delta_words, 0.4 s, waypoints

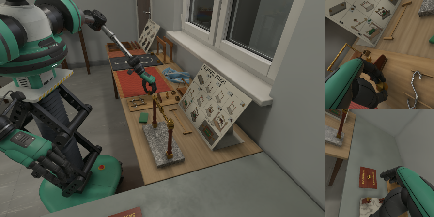R -305 439 335, 0 100 0, 99 0 -15, 96, tips 15 -12 123, 21 106 124, 4 106 125, -13 107 122, -28 104 102. L -82 649 1105, 0 100 0, -95 0 30, 17, tips 15 -30 124, 24 -61 125, 7 -63 125, -10 -41 59, -21 -40 53. Base. Camera 697, 1 58 82, 100 -1 0

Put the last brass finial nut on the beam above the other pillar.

R right 0 L up 3 tipaway 0 close 15t500490497i499505499m500505498r500500498l500499499 B500500500
